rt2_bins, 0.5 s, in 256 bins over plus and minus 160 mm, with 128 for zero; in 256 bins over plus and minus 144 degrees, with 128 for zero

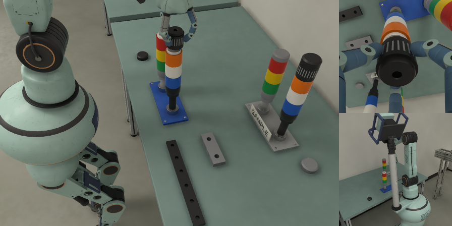R 332 -55 314, 0 0 -100, 70 71 0, 42, tips 0 -26 146, 24 15 145, -28 16 146. Base. Camera 133 -787 804, 17 66 -73, 97 -24 1

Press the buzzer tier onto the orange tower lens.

0 128 128 116 128 128 128 206 128 128 128 128 128 128 128 128 128 128 128 128
